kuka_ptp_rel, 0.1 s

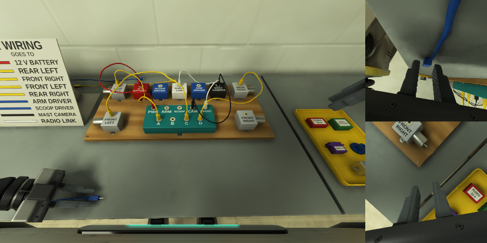R joints 87 93 -76 111 -75 87 143, 363 -395 202, 17 26 -95, 84 -54 0, 21. L joints 109 121 -147 123 119 -64 76, 171 264 22, 1 -82 -57, 100 1 0, 22. Torso joints 447. Base. Head 0 53. Camera 114 0 451, 60 0 -80, 0 -100 0

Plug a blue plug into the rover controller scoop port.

R: PTP_REL {A1 0.00, A2 0.10, A3 0.00, A4 0.08, A5 0.02, A6 -0.03, A7 -0.02}
L: PTP_REL {A1 -2.17, A2 -1.31, A3 0.66, A4 0.13, A5 1.32, A6 1.70, A7 -1.25}
